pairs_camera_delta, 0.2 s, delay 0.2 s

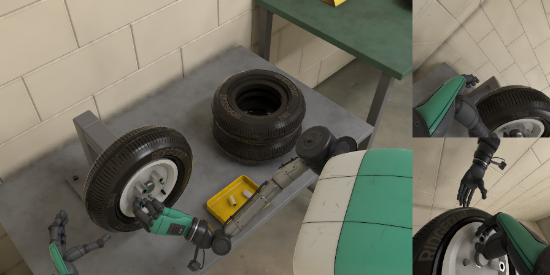R -164 169 1142, -65 -55 53, -66 5 -75, 9, tips 13 34 124, 24 59 126, 6 57 125, -10 43 56, -22 42 51. L -293 211 1087, 48 -65 58, 87 33 -36, 96, tips 15 21 118, 21 -115 119, 4 -115 120, -13 -116 117, -28 -113 96. Base. Camera 1208, -4 -67 -74

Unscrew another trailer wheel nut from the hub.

R: position x=+0 y=+2 z=+0 rotation rx=+16.2 ry=+13.3 rz=-13.3 grip=+1 thumb thumb_x=+0 thumb_y=-1 thumb_z=+0 index index_x=+0 index_y=+2 index_z=+0 middle middle_x=+0 middle_y=+2 middle_z=+0 ring ring_x=+0 ring_y=+0 ring_z=+0 little little_x=+0 little_y=+0 little_z=+0 | L: position x=-1 y=+0 z=+0 thumb thumb_x=+0 thumb_y=-1 thumb_z=+0 index index_x=+0 index_y=+0 index_z=+0 middle middle_x=+0 middle_y=+1 middle_z=+0 ring ring_x=+0 ring_y=+0 ring_z=+0 little little_x=+0 little_y=+1 little_z=+0 | base forward=+0 left=+0 turn_left=+0.0
